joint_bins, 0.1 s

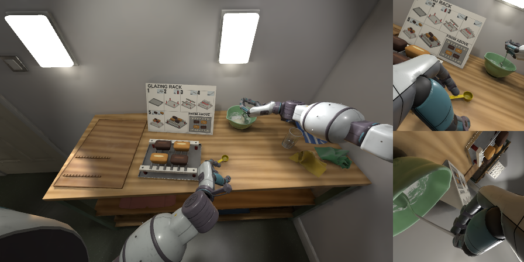R joints 79 41 -96 64 1 44 -32, 875 -142 199, 82 57 -4, -55 78 -28, 0, tips 19 49 152, 31 65 153, 11 66 155. L joints -1 19 -44 134 -31 -70 105, 445 -43 123, 49 -59 -64, -77 -63 0, 30, tips 21 -23 153, 22 -93 154, 9 -54 93. Torso joints 565. Base. Camera 111 14 725, 67 12 -73, 17 -99 0

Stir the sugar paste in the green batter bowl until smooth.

127 129 128 132 128 124 128 0 128 128 128 128 128 128 128 128 128 128 128 128 128 128 128 128 64 128 128 128 128 128 128 128 128 128 128 128 128 128
